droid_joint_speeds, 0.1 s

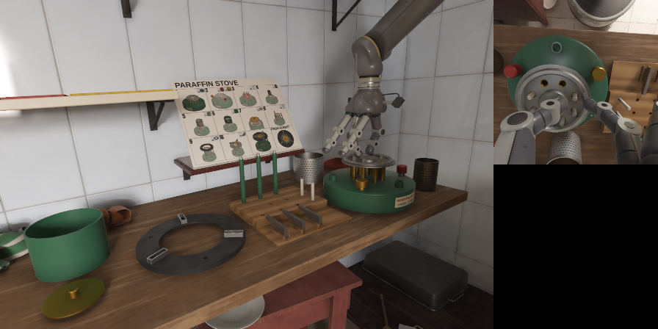R joints 16 39 26 88 -36 68 -114, 668 33 170, -1 2 -100, -35 94 2, 23, tips 0 -24 176, 30 124 158, 0 22 178, -30 124 157. Torso joints 804. Base. Camera -77 487 355, 96 -12 -25, -14 -99 -6

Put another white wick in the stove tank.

[0.00, -0.04, 0.01, -0.01, 0.00, 0.06, -0.03, 0.85, 0.000, 0.000, 0.000, 0.000, 0.000, 0.000, 0.000, 0.000, 0.000, 0.000, 0.000, 0.000, 0.000, 0.000, 0.000, 0.00]
